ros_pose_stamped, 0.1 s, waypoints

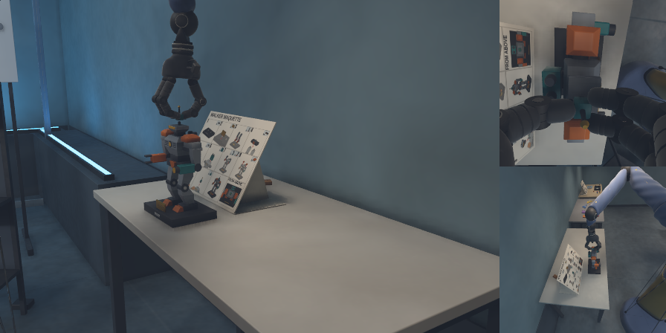R 196 -726 286, -5 8 -100, -67 74 9, 11, tips 0 -19 158, 15 14 160, -15 15 160. Base. Camera -1107 -1105 437, 97 13 -21, 13 -99 0
pose: {position: {x: 0.1963, y: -0.7259, z: 0.2858}, orientation: {x: 0.359, y: -0.932, z: -0.045, w: 0.012}}
gripper: {position: 0.0107}
thumb: {thumb_x: 0.0000, thumb_y: -0.0187, thumb_z: 0.1582}
index: {index_x: 0.0152, index_y: 0.0141, index_z: 0.1599}
middle: {middle_x: -0.0152, middle_y: 0.0148, middle_z: 0.1602}
base: {forward: 0.0000, left: 0.0000, turn_left: 0.000}

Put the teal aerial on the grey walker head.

pose: {position: {x: 0.1959, y: -0.7262, z: 0.2797}, orientation: {x: 0.359, y: -0.932, z: -0.043, w: 0.011}}
gripper: {position: 0.0000}
thumb: {thumb_x: 0.0000, thumb_y: -0.0141, thumb_z: 0.1552}
index: {index_x: 0.0152, index_y: 0.0089, index_z: 0.1573}
middle: {middle_x: -0.0152, middle_y: 0.0083, middle_z: 0.1567}
base: {forward: -0.0006, left: -0.0002, turn_left: 0.000}
